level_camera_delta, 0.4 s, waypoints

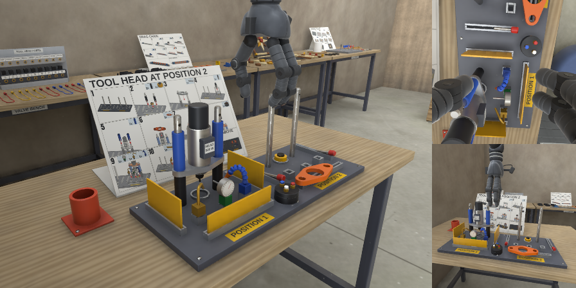R 98 156 713, 0 100 1, 66 1 -75, 71, tips 0 -47 176, 15 46 178, -15 46 178. Base. Camera 1213, 0 36 93, 100 0 0

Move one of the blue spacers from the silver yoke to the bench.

R389470453500500500501t500499500i500501500m500500500
